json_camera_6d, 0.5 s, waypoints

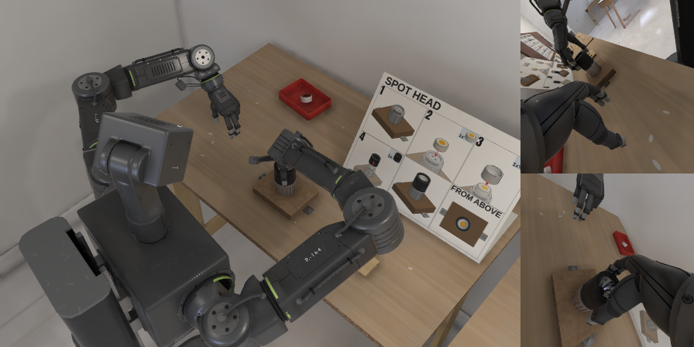R 63 -11 1390, 5 65 76, 7 -76 65, 75, tips 12 -4 104, 20 83 105, 5 83 105, -9 34 53, -18 33 49. L -99 -132 1537, 4 66 75, -65 -56 52, 64, tips 12 -1 105, 20 -77 105, 5 -78 105, -8 -34 55, -18 -33 50. Base. Camera 1156, -5 -65 -76
{"right": {"position": [0.063, -0.011, 1.390], "rotation": [-0.996, -0.023, 0.087, 0.075, -0.757, 0.649], "gripper": 0.075, "thumb": [0.012, -0.004, 0.104], "index": [0.020, 0.083, 0.105], "middle": [0.005, 0.083, 0.105], "ring": [-0.009, 0.034, 0.053], "little": [-0.018, 0.033, 0.049]}, "left": {"position": [-0.099, -0.132, 1.537], "rotation": [-0.762, 0.509, -0.400, -0.646, -0.556, 0.524], "gripper": 0.064, "thumb": [0.012, -0.001, 0.105], "index": [0.020, -0.077, 0.105], "middle": [0.005, -0.078, 0.105], "ring": [-0.008, -0.034, 0.055], "little": [-0.018, -0.033, 0.050]}, "base": [0.000, 0.000, 0.000]}

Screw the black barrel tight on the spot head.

{"right": {"position": [0.063, -0.013, 1.391], "rotation": [-0.773, 0.505, -0.384, -0.632, -0.569, 0.525], "gripper": 0.074, "thumb": [0.013, -0.004, 0.104], "index": [0.020, 0.083, 0.105], "middle": [0.005, 0.083, 0.105], "ring": [-0.009, 0.034, 0.056], "little": [-0.018, 0.033, 0.049]}, "left": {"position": [-0.099, -0.132, 1.537], "rotation": [-0.762, 0.509, -0.400, -0.645, -0.556, 0.524], "gripper": 0.064, "thumb": [0.012, -0.001, 0.105], "index": [0.020, -0.077, 0.105], "middle": [0.005, -0.078, 0.105], "ring": [-0.008, -0.034, 0.056], "little": [-0.018, -0.033, 0.049]}, "base": [0.000, 0.000, 0.000]}
